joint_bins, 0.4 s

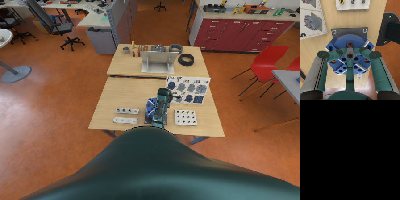R joints 19 17 93 -15 -73 -158, 502 -170 225, 0 0 -100, -76 66 0, 22, tips 0 -19 152, 17 10 152, -17 10 152. Torso joints 842. Camera 99 -7 962, 52 -5 -85, -9 -100 0

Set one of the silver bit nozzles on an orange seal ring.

133 127 121 137 139 117 13 128 128 128 128 128 128 128 128 128 128
